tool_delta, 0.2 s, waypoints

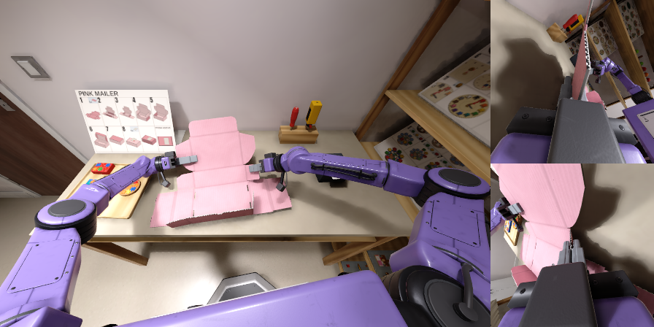R 33 545 429, -71 63 32, 69 53 49, 7. L -220 532 474, 98 0 22, 15 -72 -68, 7. Base. Camera 618, 0 77 64, 100 0 0

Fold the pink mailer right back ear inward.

R501497502489500500493 L500499499500501500494 B500500500
